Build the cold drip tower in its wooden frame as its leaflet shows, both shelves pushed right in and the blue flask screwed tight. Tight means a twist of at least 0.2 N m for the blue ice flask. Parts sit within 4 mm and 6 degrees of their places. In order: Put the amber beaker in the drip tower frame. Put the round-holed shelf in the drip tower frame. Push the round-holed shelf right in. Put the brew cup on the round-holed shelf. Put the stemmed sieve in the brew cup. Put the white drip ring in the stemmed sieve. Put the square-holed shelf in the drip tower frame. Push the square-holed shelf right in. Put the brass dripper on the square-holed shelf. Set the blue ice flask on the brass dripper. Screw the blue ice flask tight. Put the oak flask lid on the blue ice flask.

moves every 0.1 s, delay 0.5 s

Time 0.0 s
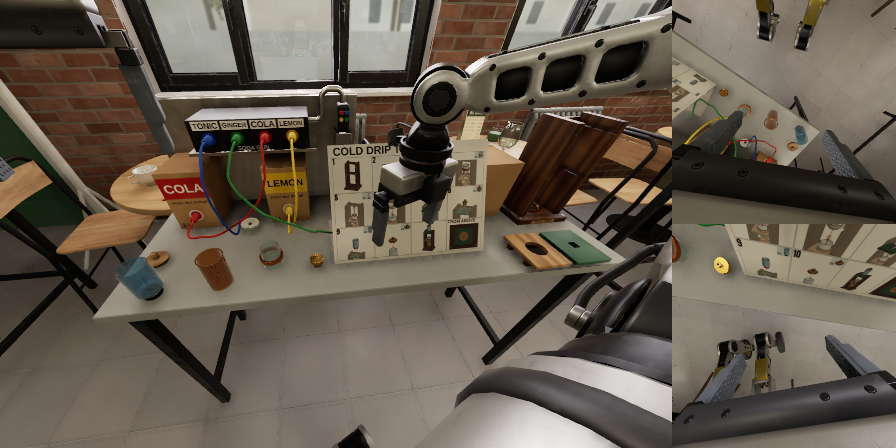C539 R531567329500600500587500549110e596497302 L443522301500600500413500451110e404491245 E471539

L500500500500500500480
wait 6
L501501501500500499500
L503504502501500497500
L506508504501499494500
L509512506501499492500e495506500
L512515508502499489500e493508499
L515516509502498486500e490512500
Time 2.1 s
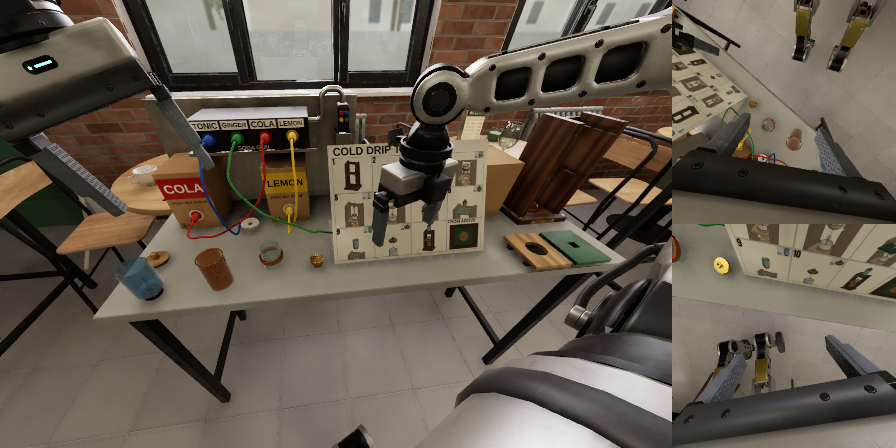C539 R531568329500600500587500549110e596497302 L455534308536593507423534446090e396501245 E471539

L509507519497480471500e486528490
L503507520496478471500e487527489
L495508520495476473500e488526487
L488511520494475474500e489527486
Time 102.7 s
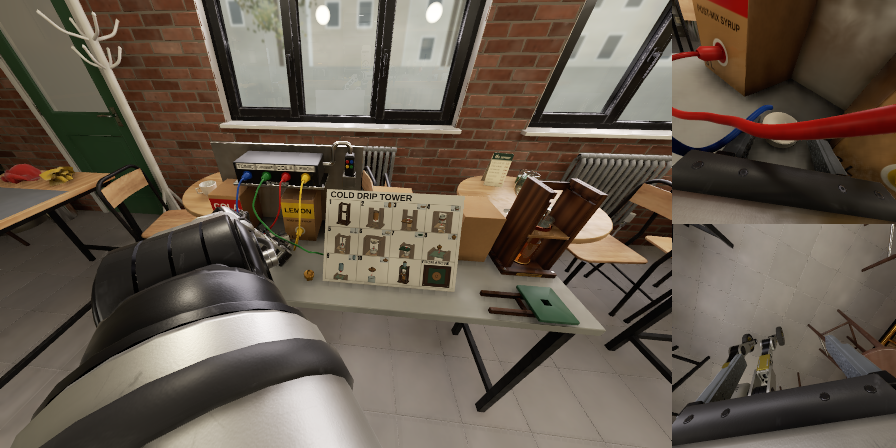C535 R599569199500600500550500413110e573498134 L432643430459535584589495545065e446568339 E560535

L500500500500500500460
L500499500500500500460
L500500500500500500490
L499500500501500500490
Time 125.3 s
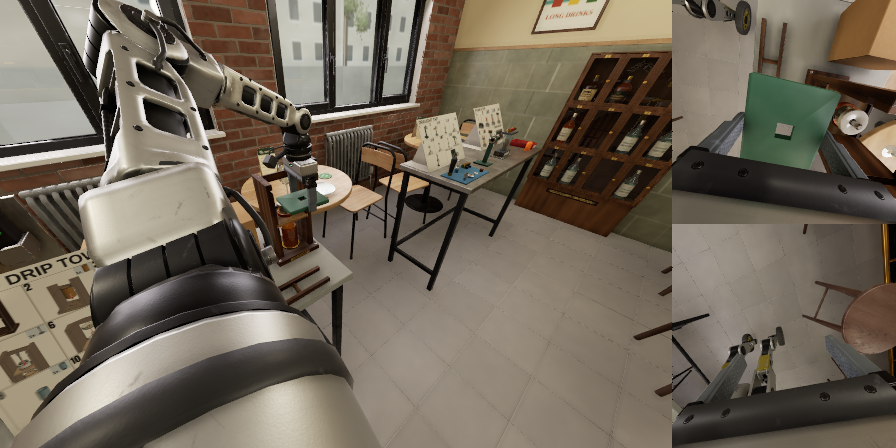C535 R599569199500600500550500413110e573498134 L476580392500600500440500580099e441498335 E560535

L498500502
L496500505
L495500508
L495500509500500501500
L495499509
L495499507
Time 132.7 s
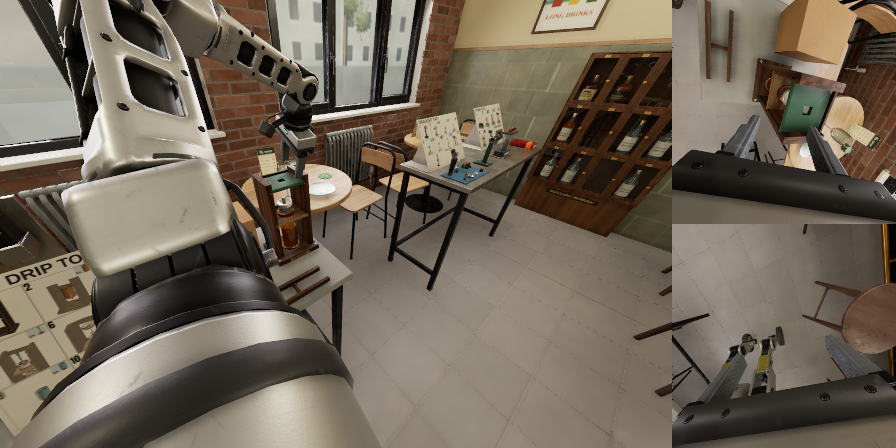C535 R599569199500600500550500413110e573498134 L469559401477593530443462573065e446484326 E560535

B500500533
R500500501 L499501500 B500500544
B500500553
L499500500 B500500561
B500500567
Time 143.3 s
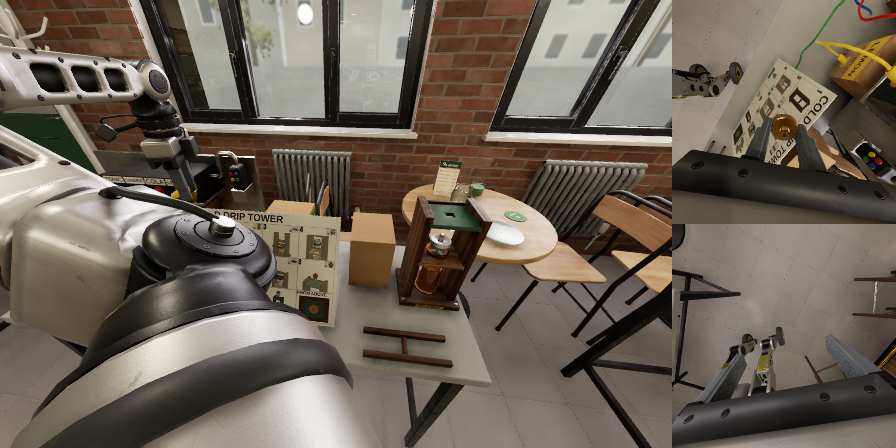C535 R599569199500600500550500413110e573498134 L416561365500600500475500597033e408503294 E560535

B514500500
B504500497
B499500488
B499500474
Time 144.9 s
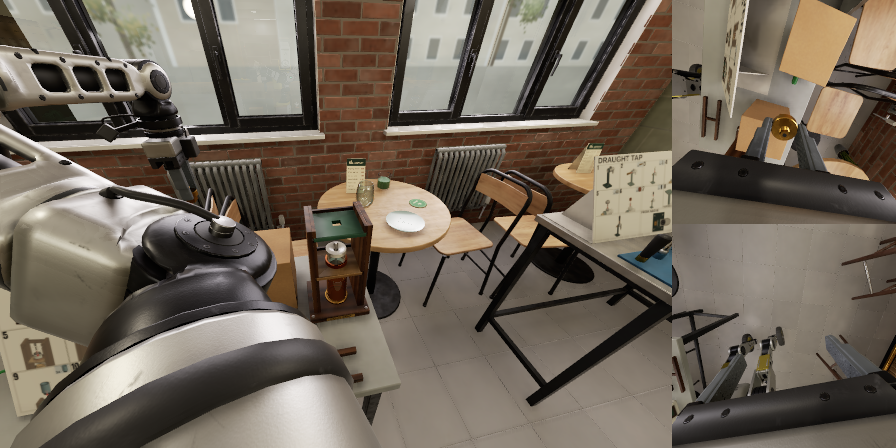C535 R599569199500600500550500413110e571499131 L417561365500600500475500597033e410503296 E560535

R500499501 L498500499
hold
hold
hold
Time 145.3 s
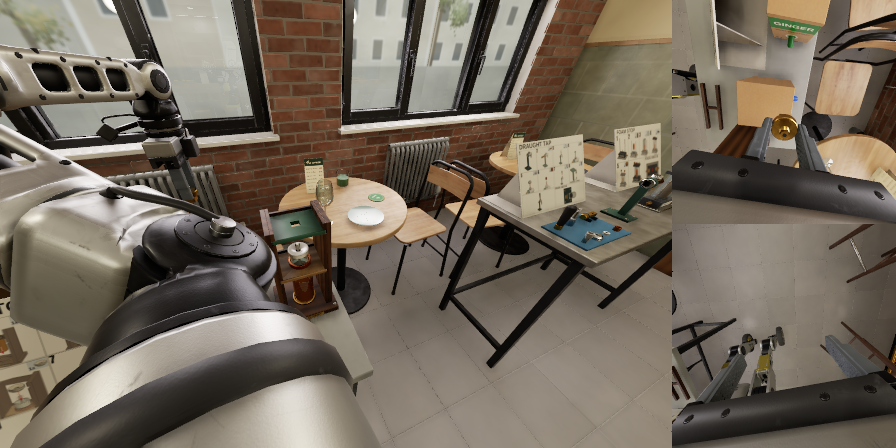C535 R599569199500600500550500413110e573499133 L417561365499600500475500597033e408503294 E560535

L504495500500504500500
L508490499500508500500e498505500
L516483498500514500500e496509501
L523479497500521500500
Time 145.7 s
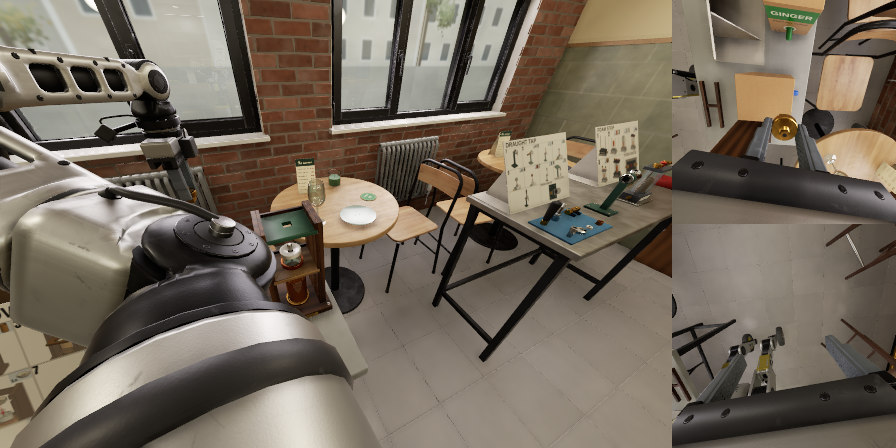C535 R599569199500600500550500413110e573498133 L416561365500600500475500597033e408503293 E560535

L533485495500526500500
L542493494500529500500
L547497493500530500500
L548499492499531500500
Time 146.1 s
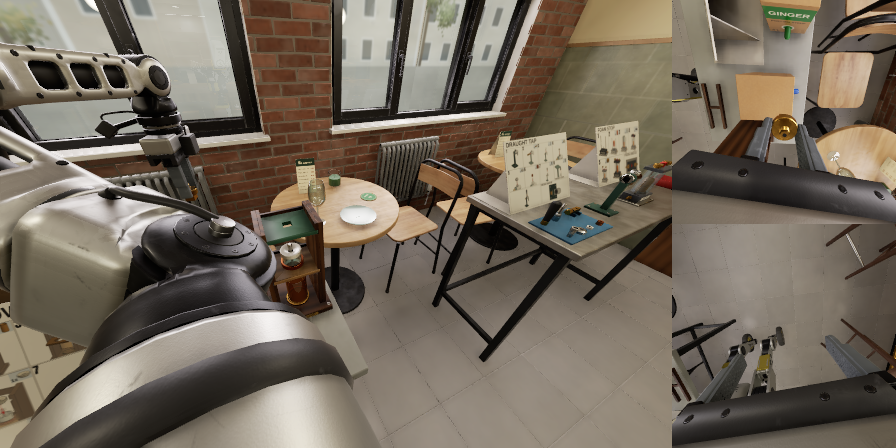C535 R599569199500600500550500413110e573498133 L419558365500600500484500599033e407505293 E560535

L548500492499531500500
L548500492500530499500
L545503493500530499500
L541508494500529500500
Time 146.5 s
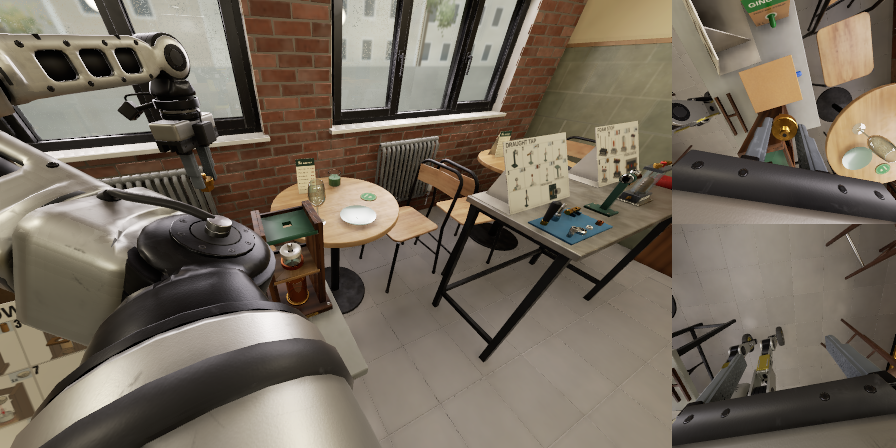C535 R599569199500600500550500413110e573498134 L432553363499600501519500598033e408505295 E560535

L534517496500527500500
L525523498500523499500
L516520499500517499500
L509513499500510500500
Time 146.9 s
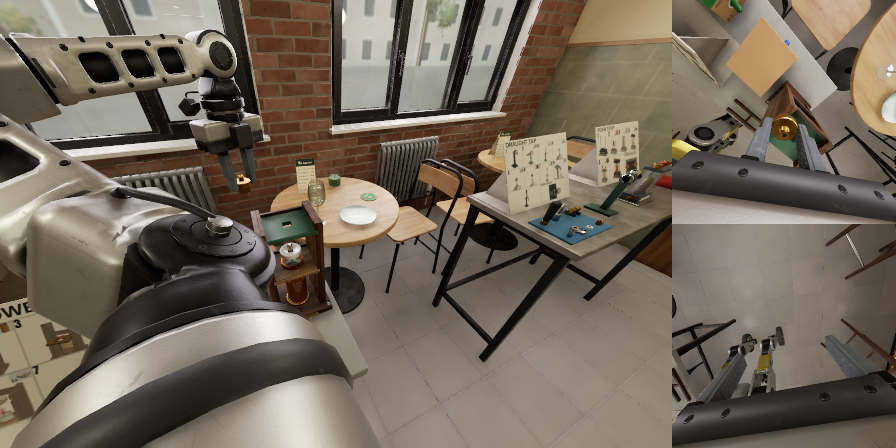C535 R599569199500600500550500413110e573498133 L453553359499600500562500579033e409506303 E560535

L504506499500505500500
L501502500
hold
hold
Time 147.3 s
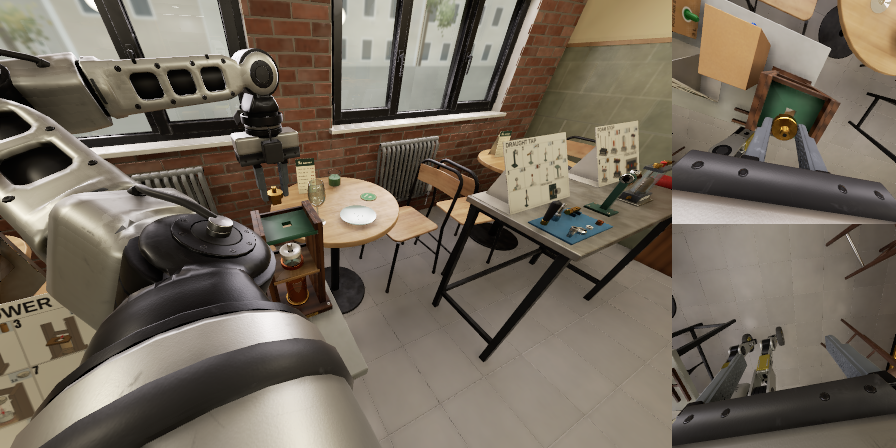C535 R599569199500600500550500413110e573498133 L469561357500600500589500545033e412511313 E560535

hold
L500503500500499500500
L500507500
L500511500500498500500
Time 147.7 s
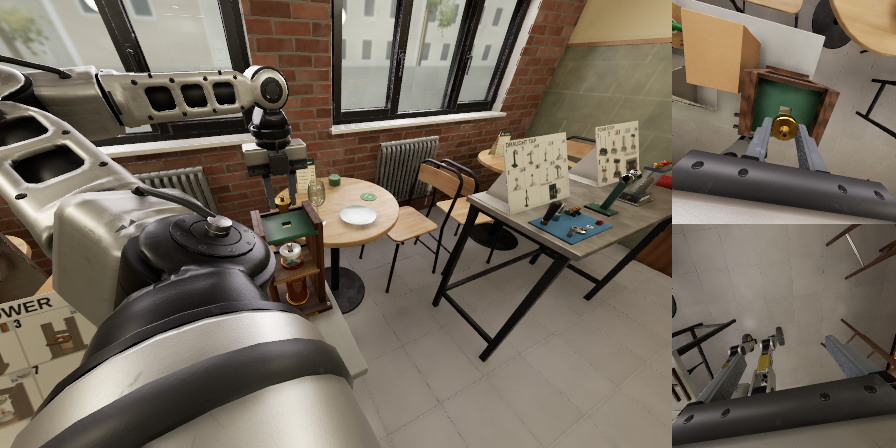C535 R599569199500600500550500413110e573498133 L471563357500600500592500538033e413512314 E560535

L500513500
L500512500500498500500
L500509500
hold
L501500500
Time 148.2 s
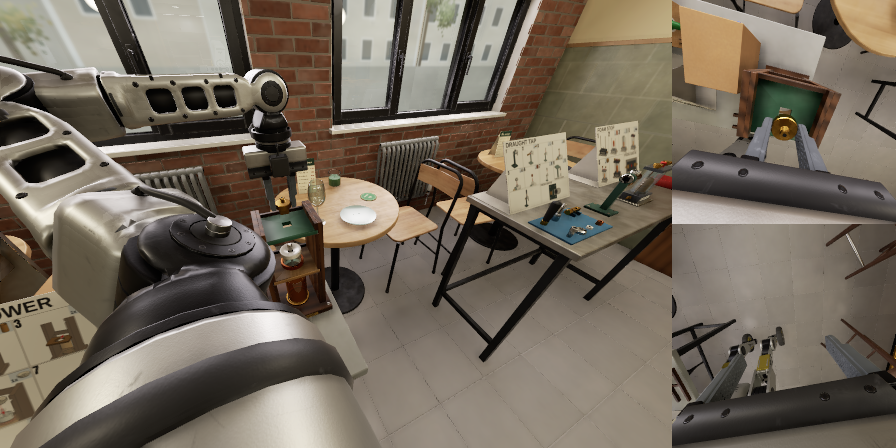C535 R599569199500600500550500413110e573498133 L471565357500600500592500539033e413512314 E560535

hold
hold
L500500500
hold
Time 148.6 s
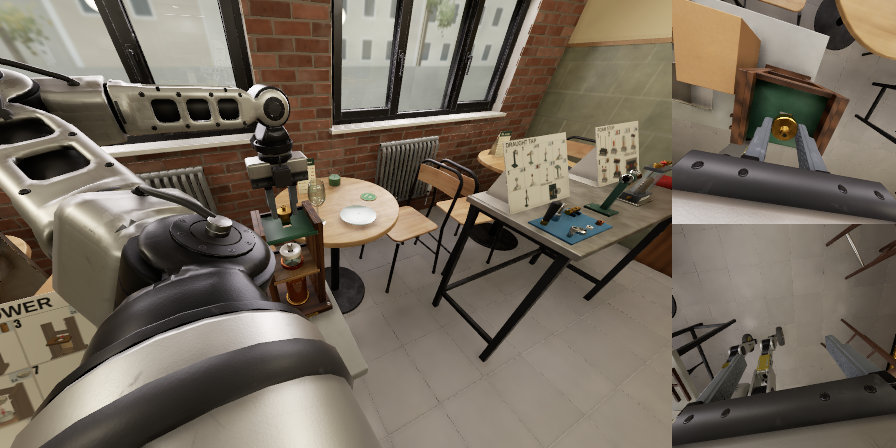C535 R599569199500600500550500413110e573498133 L471570357500600500591500542033e413512314 E560535

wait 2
L501501500
L501502499
L501503499
L501503500
L500504500
L500505500
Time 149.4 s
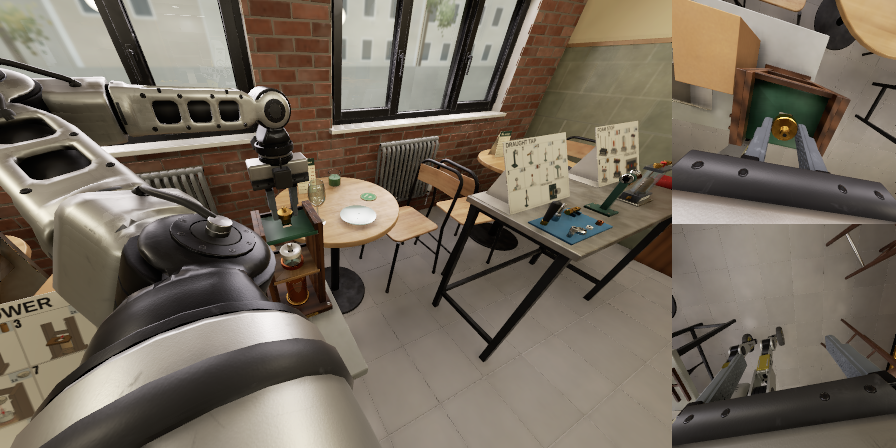C535 R599569199500600500550500413110e573498133 L471570357500600500591500542033e413512315 E560535

L500504500
L500504500
L500504500
L500504500
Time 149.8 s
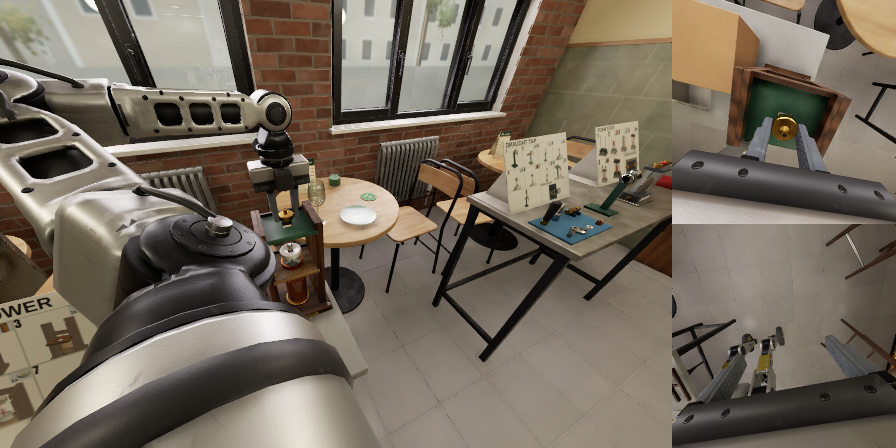C535 R599569199500600500550500413110e573498134 L471571357500600500591500542033e413512315 E560535

L500504501
L500503501
L500503501
L500503501
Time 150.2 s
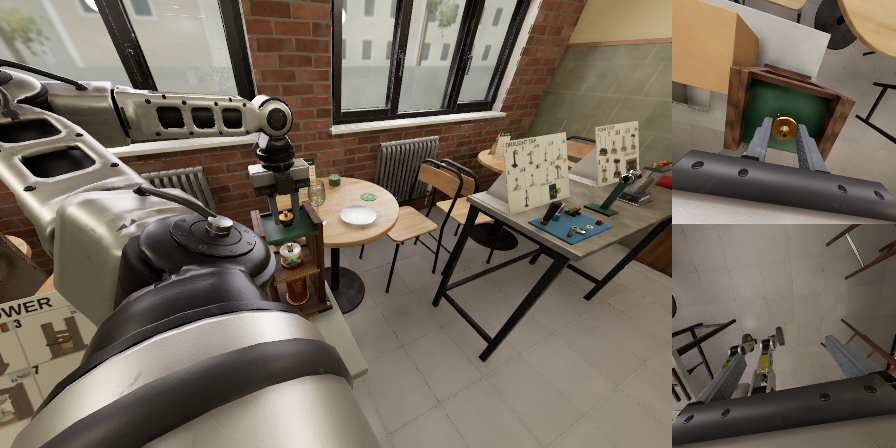C535 R599569199500600500550500413110e573498133 L471574357500600500591500542033e413512315 E560535

hold
hold
L500500501
hold
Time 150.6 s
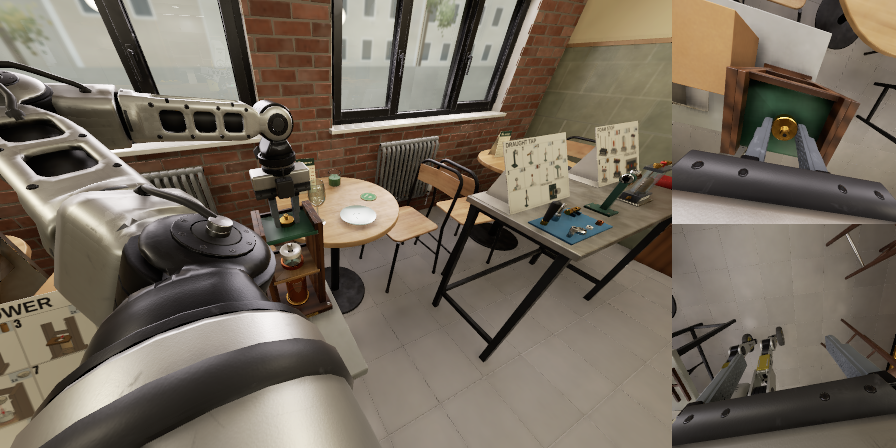C535 R599569199500600500550500413110e573498134 L471575357500600500591500542033e413513316 E560535

hold
hold
L500500500
hold
hold
hold
L500500500500500500515
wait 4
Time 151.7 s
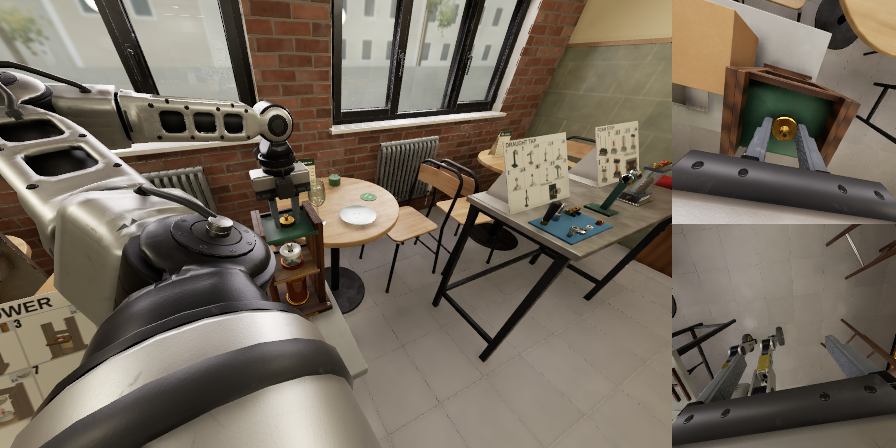C535 R599569199500600500550500413110e573498134 L471576357500600500591500542033e413512316 E560535

hold
L500497500
L500492500
L500482501
L500472501
L500464500
L500461499500500500537
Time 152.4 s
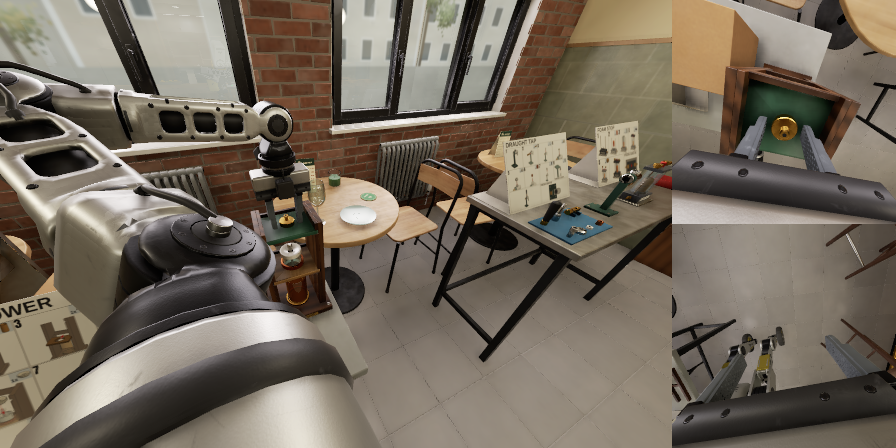C535 R599569199500600500550500413110e573498134 L471576357500600500591500542048e413513316 E560535

L500462499
L499466499
L499476500
L500486500e503493500
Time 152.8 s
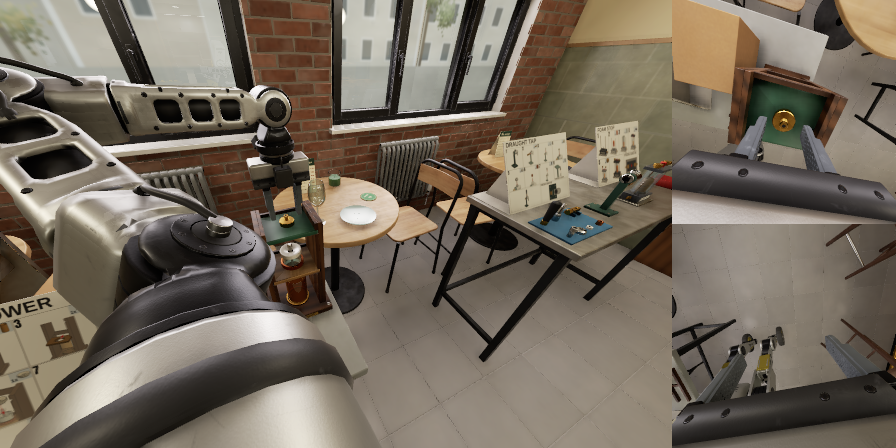C535 R599569199500600500550500413110e573498133 L471566358500600500591500542048e413511315 E560535

L501494500e502493499
Le501496499
hold
hold
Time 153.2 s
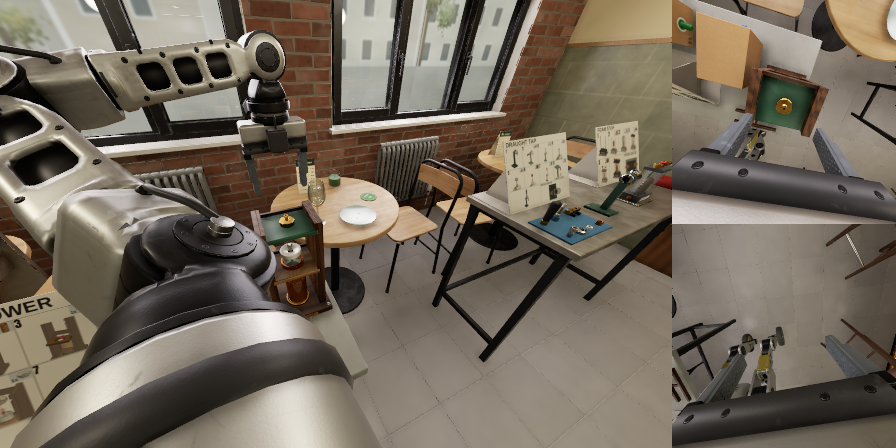C535 R599569199500600500550500413110e573498134 L471551357500600501591499542085e414510315 E560535

hold
B495500500
B487500500
B477500500
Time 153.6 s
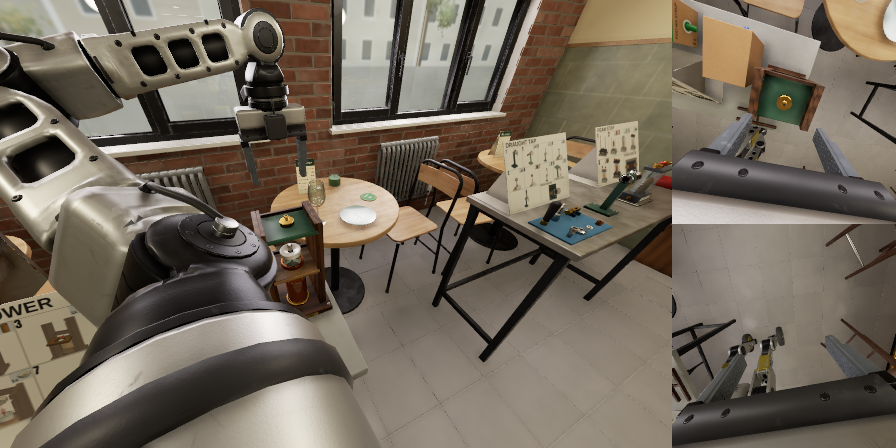C535 R599569199500600500550500413110e573498134 L471548357500600501591500542085e415508315 E560535

B467500501
B459500501
B452500501
L499500500 B446500500
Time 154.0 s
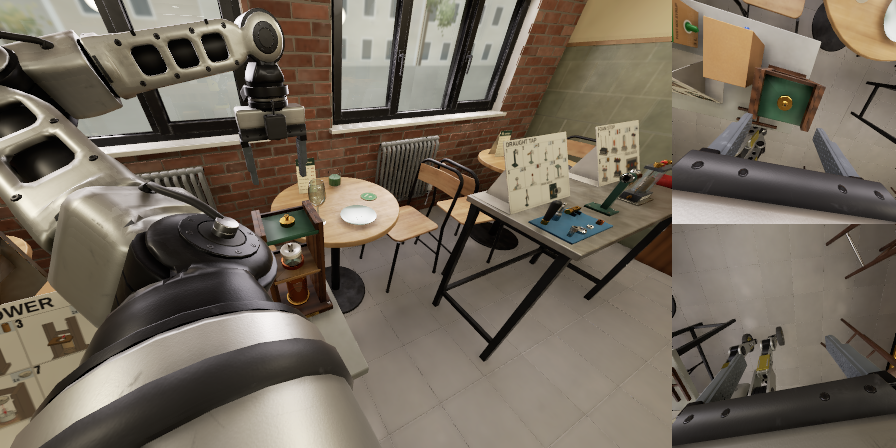C535 R599569199500600500550500413110e572498133 L471548357500600500591500542085e414508315 E560535

B441500500
B437500501
B434500501
B433500501
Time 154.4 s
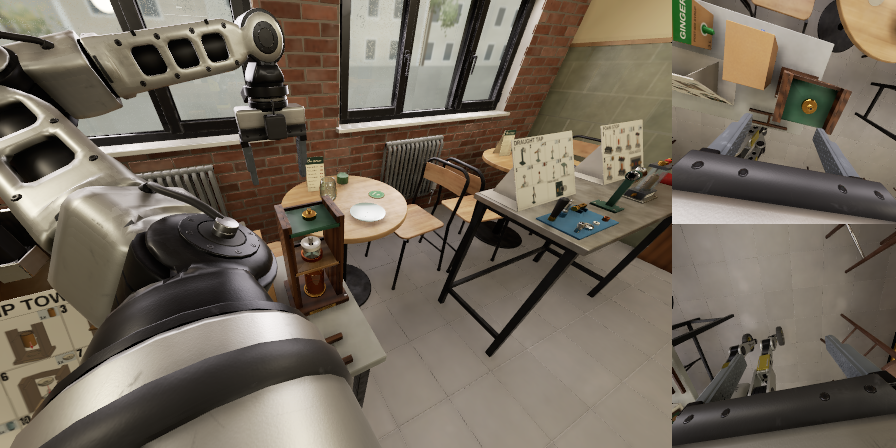C535 R599569199500600500550500413110e575498135 L471548357500600500591500542085e417508316 E560535

B433500501
B434500501
B437500501
B441500501
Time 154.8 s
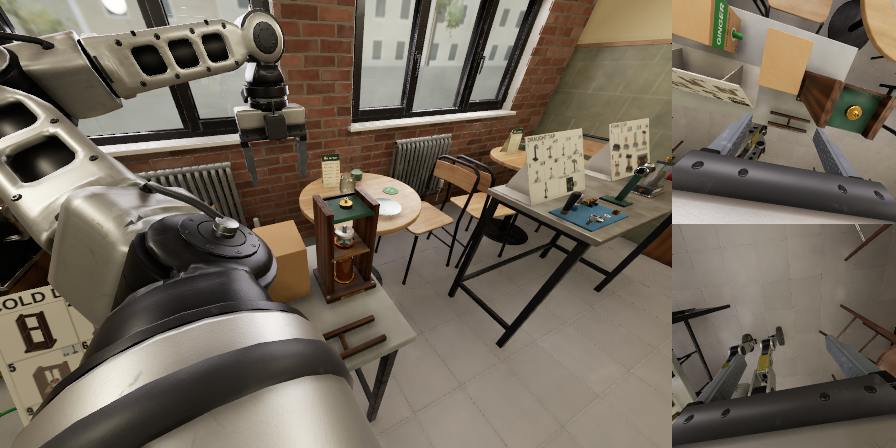C535 R599569199500600500550500413110e573498134 L471548357500600501591500542085e415508315 E560535

B446500501
B452500501
B460500500
B468500500
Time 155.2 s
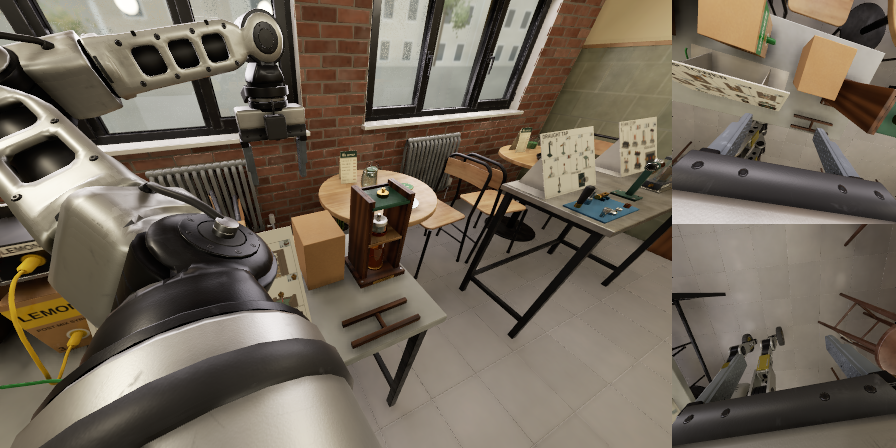C535 R599569199500600500550500413110e576498135 L471548357500600501591500542085e418508317 E560535

B477500500
B486500501
hold
B500500505
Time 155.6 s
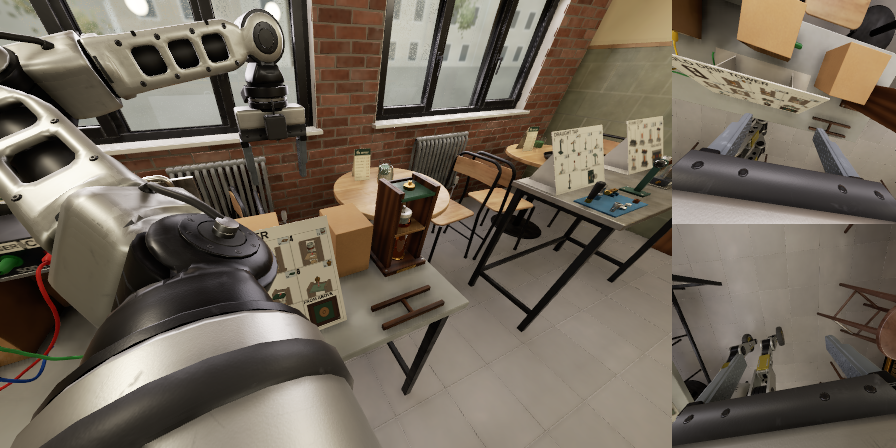C535 R599569199500600500550500413110e573498134 L471548357500600501591499542085e415508315 E560535

B501500514
B500500524
L498500500 B499500533
R500500501 B499500541
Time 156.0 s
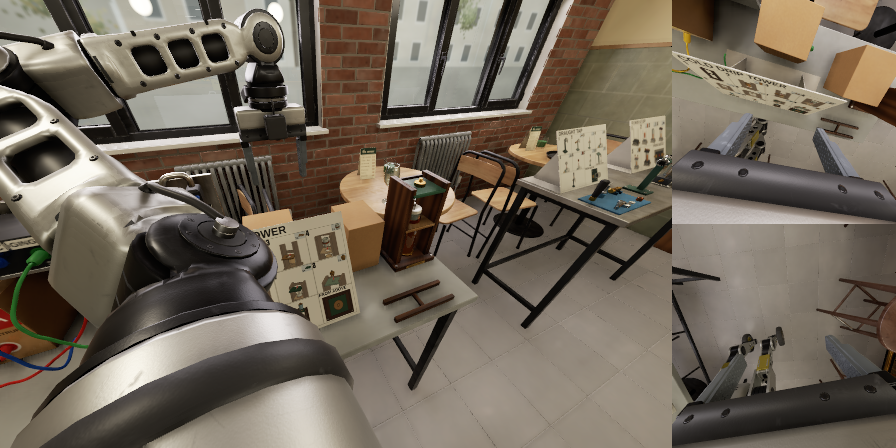C535 R599569199500600500550500413110e573498134 L471548357500600501591499542085e415508315 E560535

L499500500500499500500 B500500549
B500500557
B500500563
B500500568
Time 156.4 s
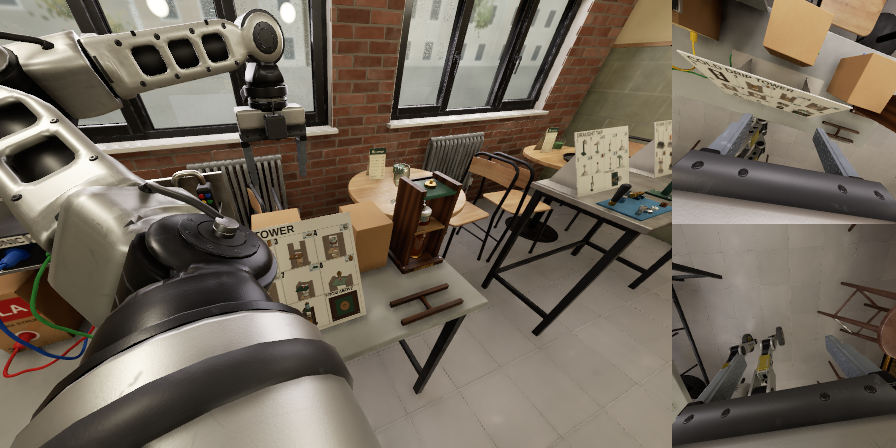C535 R599569199500600500550500413110e573498134 L471548357500600501591500542085e415508315 E560535

B500500572
R500500501 L500500500 B500500576
B500500579
B500500580
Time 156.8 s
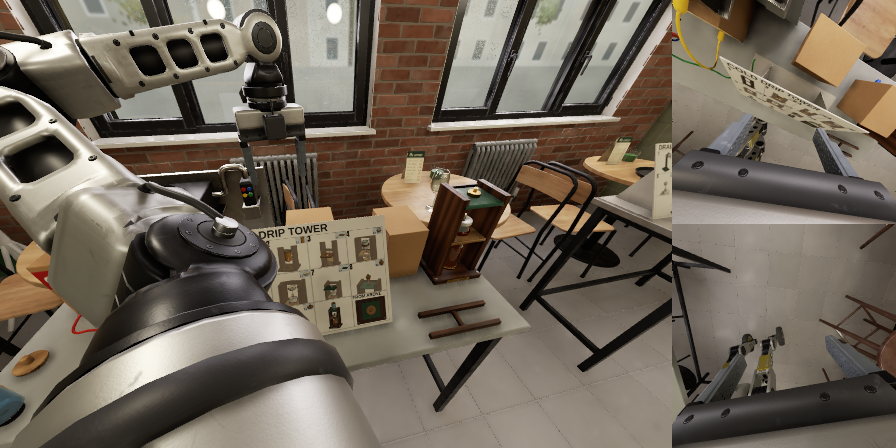C535 R599569199500600500550500413110e573498134 L471548357500600501591500542085e414508315 E560535

B500500579
B500500578
B500500576
B500500573
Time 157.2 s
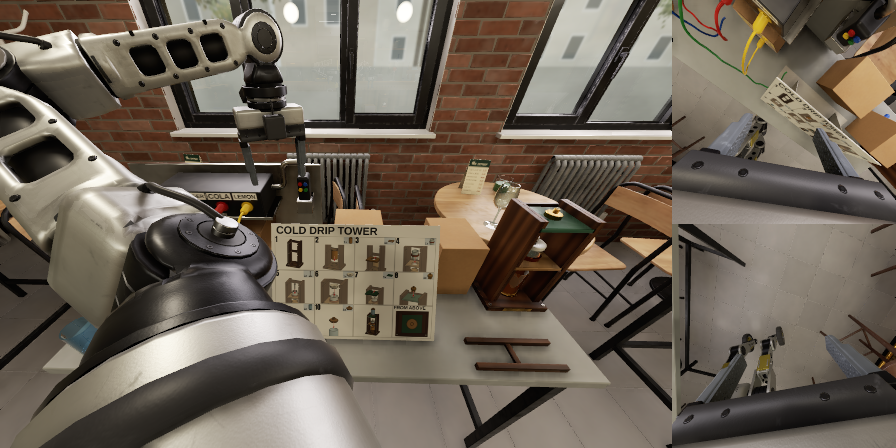C535 R599569200500600500550500413110e570498132 L471548357500600501591500542085e417508317 E560535

B500500569
B500500563
B500500557
R500500499 B500500550
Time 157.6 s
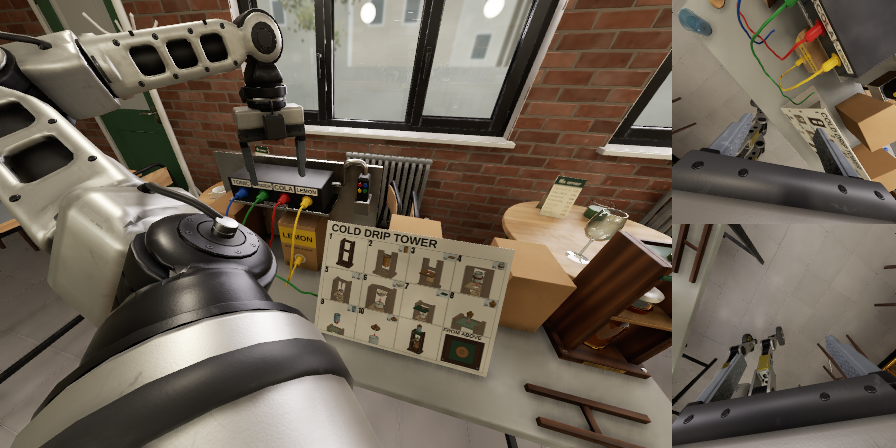C535 R599569200500600500550500413110e573498134 L471548357500600501591500542085e414508315 E560535

B500500542
B500500533
L501500500 B500500524
B500500515
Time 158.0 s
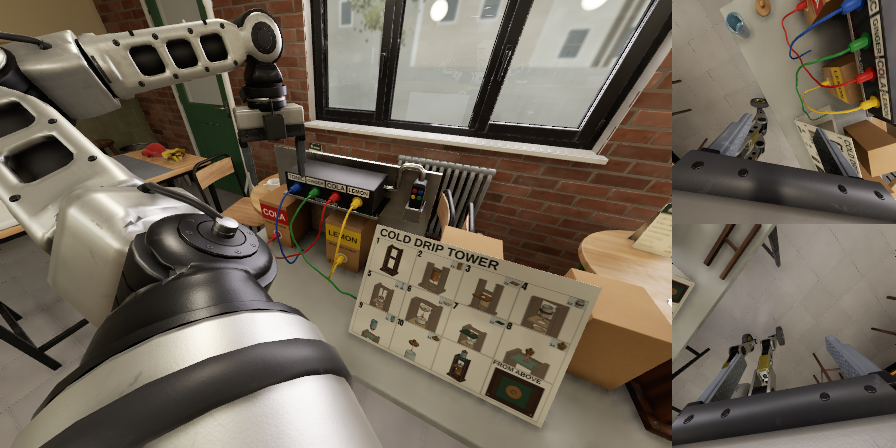C535 R599569200500600500550500413110e573498134 L471548357500600501591500542085e414508314 E560535

R500500499 L501500500
hold
hold
hold
